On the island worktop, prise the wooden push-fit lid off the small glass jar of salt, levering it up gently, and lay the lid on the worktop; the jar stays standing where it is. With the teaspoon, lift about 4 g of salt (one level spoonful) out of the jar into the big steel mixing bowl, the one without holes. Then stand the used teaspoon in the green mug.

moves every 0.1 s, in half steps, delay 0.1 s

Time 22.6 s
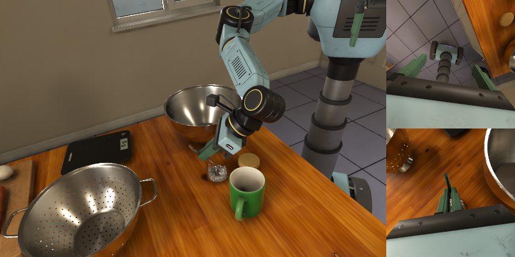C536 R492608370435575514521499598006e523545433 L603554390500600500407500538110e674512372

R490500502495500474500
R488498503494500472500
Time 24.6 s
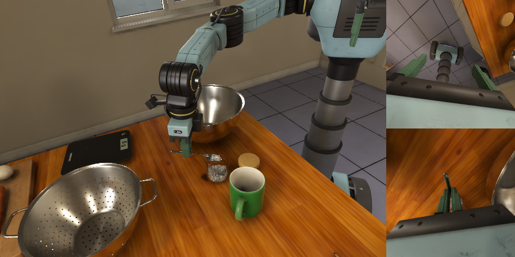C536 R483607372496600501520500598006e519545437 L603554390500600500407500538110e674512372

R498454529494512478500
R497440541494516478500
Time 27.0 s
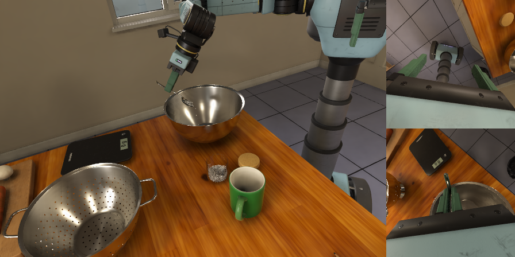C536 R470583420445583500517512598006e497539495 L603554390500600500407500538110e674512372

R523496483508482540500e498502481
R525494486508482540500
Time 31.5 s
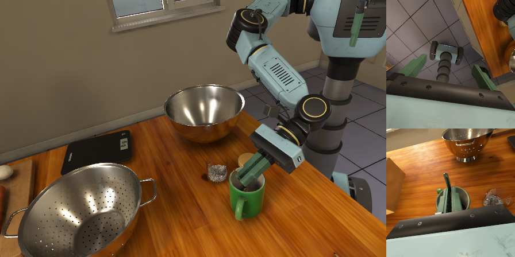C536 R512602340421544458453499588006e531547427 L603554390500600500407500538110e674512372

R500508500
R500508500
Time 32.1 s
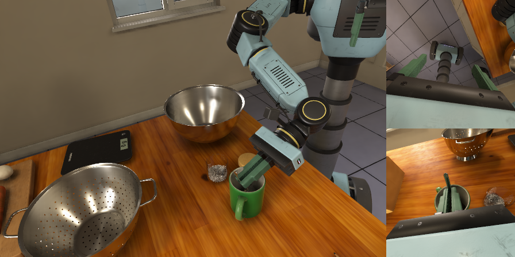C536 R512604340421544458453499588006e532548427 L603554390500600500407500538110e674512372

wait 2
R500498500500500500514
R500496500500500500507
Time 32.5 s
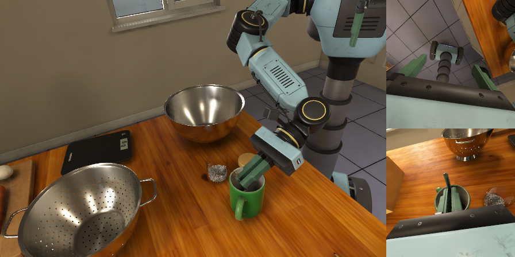C536 R512604340421544458453499588006e532548427 L603554390500600500407500538110e674512372

R503492503
R509488505500500500509
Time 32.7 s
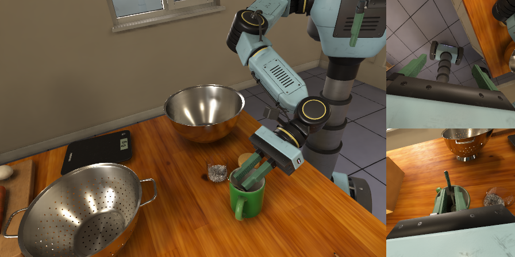C536 R512604340421544458453499588019e532548427 L603554390500600500407500538110e674512372

R518476509
R524462513500500500537
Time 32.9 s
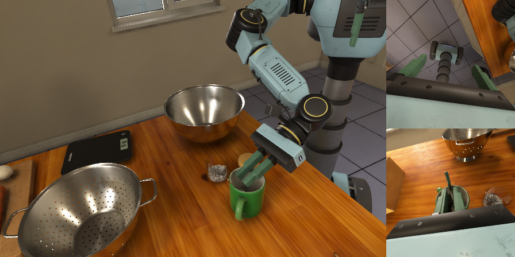C536 R514602341421544458453499588022e531547427 L603554390500600500407500538110e674512372

R529448515
R532438516500502500524
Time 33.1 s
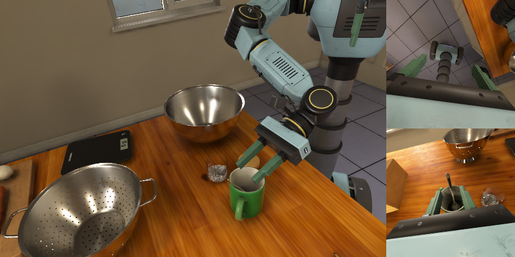C536 R517597343421544458452499588049e530544427 L603554390500600500407500538110e674512372

R533436518
R533438518
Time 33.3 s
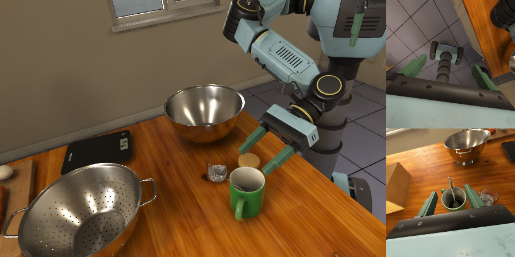C536 R520590345421544458453499588066e529540428 L603554390500600500407500538110e674512372

R526450514500500500500
R518466509
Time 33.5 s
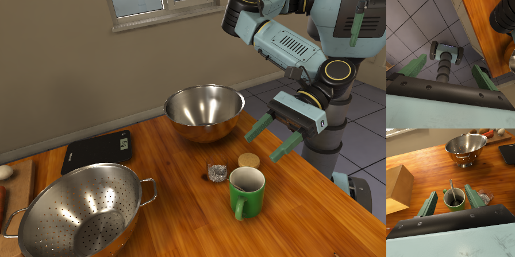C536 R524583346421544458453500588066e529536428 L603554390500600500407500538110e674512372

R507484506
hold
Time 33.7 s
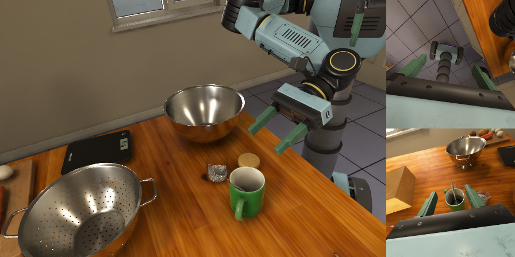C536 R525580347421544458453500588066e528534429 L603554390500600500407500538110e674512372

hold
hold
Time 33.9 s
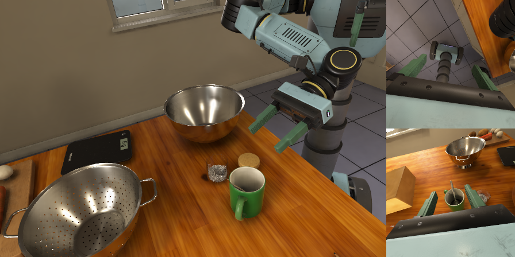C536 R525580347421544458453499588066e528533429 L603554390500600500407500538110e674512372

hold
hold
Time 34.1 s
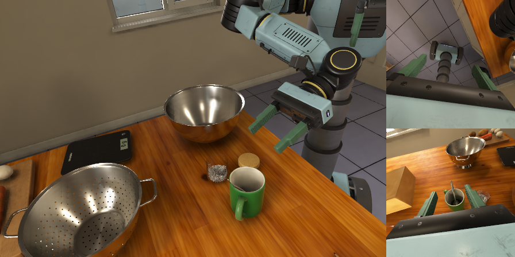C536 R525580347421544458453499588066e528533429 L603554390500600500407500538110e674512372

hold
hold
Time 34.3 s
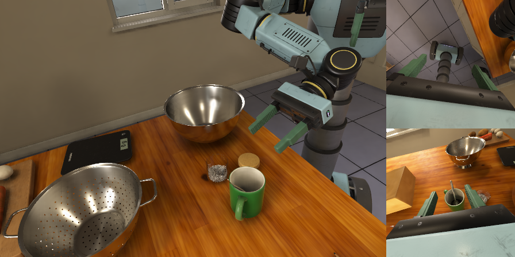C536 R525580347421544458453499588066e528533429 L603554390500600500407500538110e674512372

hold
hold
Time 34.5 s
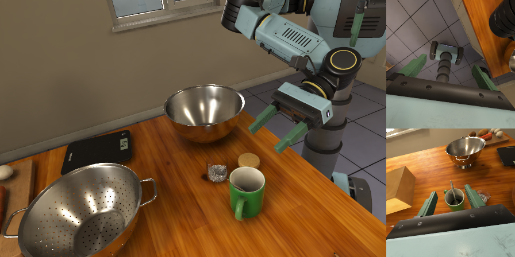C536 R525580347421544458453499588066e528533429 L603554390500600500407500538110e674512372

done
